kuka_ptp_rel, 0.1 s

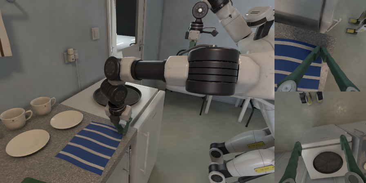R joints 166 -5 -91 91 -84 43 -172, 428 57 1181, 0 0 -100, 0 100 0, 124. L joints 142 52 -124 77 -67 31 30, 624 462 926, 2 -30 -95, -100 -6 0, 2. Torso joints 385. Camera 352 959 1412, 35 -82 -45, -91 -41 4

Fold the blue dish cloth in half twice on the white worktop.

L: PTP_REL {A1 -0.08, A2 -0.18, A3 0.02, A4 -0.24, A5 0.02, A6 0.08, A7 -0.02}
L: GRIP(5.5)
